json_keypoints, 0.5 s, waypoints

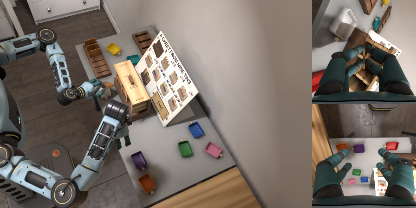R 474 -278 290, 0 0 -100, 0 100 0, 60, tips 19 -38 131, 19 38 131, -19 38 131, -19 -38 131. L 510 95 123, 80 32 -51, 31 50 81, 0, tips 19 7 130, 19 -6 130, -19 -6 130, -19 7 130. Base. Camera 341 -724 1352, 27 43 -86, 91 -41 8
{"right": {"points": [474.1, -277.8, 410.2, 473.9, -317.6, 290.1, 473.8, -237.7, 290.2], "thumb": [18.6, -38.3, 131.1], "index": [18.6, 37.9, 130.9], "middle": [-18.6, 37.8, 130.6], "ring": [-18.6, -37.9, 130.6]}, "left": {"points": [414.0, 56.6, 183.5, 513.3, 99.8, 130.9, 507.1, 89.8, 114.7], "thumb": [18.6, 7.0, 129.9], "index": [18.6, -6.3, 130.4], "middle": [-18.6, -6.2, 130.2], "ring": [-18.6, 7.2, 130.2]}, "base": [0.0, 0.0, 0.000]}

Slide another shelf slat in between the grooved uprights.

{"right": {"points": [474.2, -278.4, 410.0, 474.0, -318.3, 289.9, 473.9, -238.1, 290.0], "thumb": [18.6, -37.8, 130.9], "index": [18.6, 37.7, 130.9], "middle": [-18.6, 37.7, 130.7], "ring": [-18.6, -37.7, 130.7]}, "left": {"points": [403.8, -39.2, 111.4, 524.0, -32.7, 115.0, 523.0, -33.7, 95.0], "thumb": [18.6, -15.8, 115.9], "index": [18.6, 27.2, 106.4], "middle": [-18.6, 24.9, 107.0], "ring": [-18.6, -25.4, 106.2]}, "base": [0.2, 0.0, 0.000]}
